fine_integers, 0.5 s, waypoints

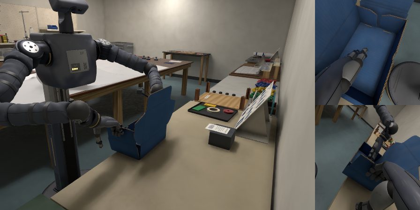R 481 -178 923, 0 20 -98, -2 98 20, 68, tips 15 6 125, 21 90 126, 4 88 125, -12 90 122, -28 93 108. L 438 119 847, -58 0 -82, -65 61 46, 30, tips 56 -104 74, 27 -143 97, 4 -153 102, -18 -145 98, -40 -123 85. Base. Camera 1035 -721 1347, -48 81 -34, 85 52 3
48097,-17825,92296,-362,31248,3147,6801,1536,612,12452,2097,8996,12557,395,8829,12525,-1250,9023,12164,-2750,9252,10802,43790,11888,84698,11376,-23017,-3579,2963,5565,-10371,7422,2660,-14326,9664,429,-15344,10169,-1766,-14488,9774,-3984,-12291,8480,0,0,0

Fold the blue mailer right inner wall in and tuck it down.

47883,-14444,93085,-325,30442,8029,5630,1530,725,12441,2093,8673,12557,397,8736,12525,-1256,8746,12164,-2719,8923,10906,43131,12750,83015,11204,-22024,-4838,1545,5563,-10354,7447,2665,-14327,9661,-515,-14238,11177,-2763,-13788,10382,-3983,-12326,8528,10,-3,-2
